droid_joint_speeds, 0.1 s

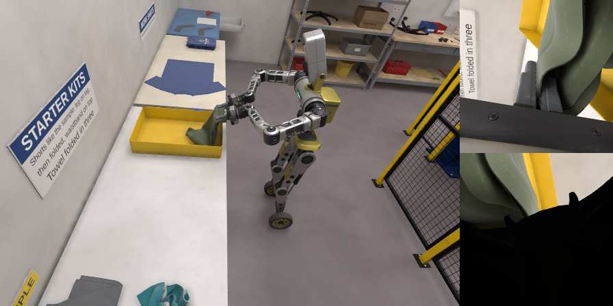R joints 75 31 -90 106 8 -66 -2, 588 -55 1066, 91 15 -38, 39 -1 92, 6. L joints 77 27 -93 102 9 -75 0, 598 67 1061, 92 0 -39, -39 1 -92, 4. Torso joints 486. Base. Camera 645 1373 2010, -8 -72 -68, -99 2 11

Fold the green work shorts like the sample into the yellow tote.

[-0.32, 0.08, -0.12, 0.39, -0.54, -0.30, 0.25, 0.95, -0.28, 0.05, -0.17, 0.35, -0.48, -0.33, 0.24, 0.96, 0.001, 0.000, 0.000, 0.00]
